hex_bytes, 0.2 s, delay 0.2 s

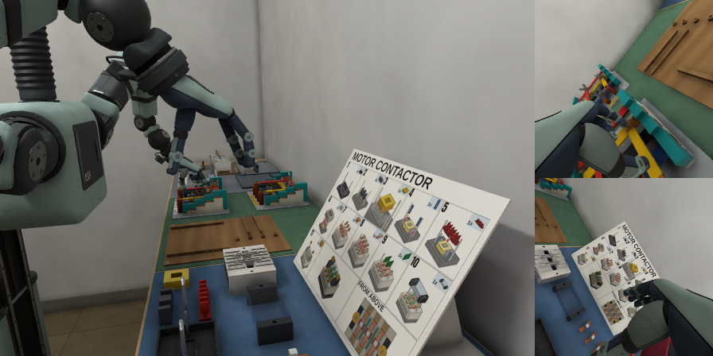R -81 91 479, -1 100 0, 89 1 46, 81, tips 13 -10 103, 18 89 104, 3 90 105, -11 90 102. L -262 313 1187, 1 100 0, -98 1 -20, 34, tips 12 -9 104, 13 -74 105, 6 -37 62, -9 -34 55. Base. Camera 394, -1 23 97, 100 4 0

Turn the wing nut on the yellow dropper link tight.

80B8037FD8008008000008008008008008008008008008008008008007C97118068008008009F3800800800800800800800800800800800800800800800
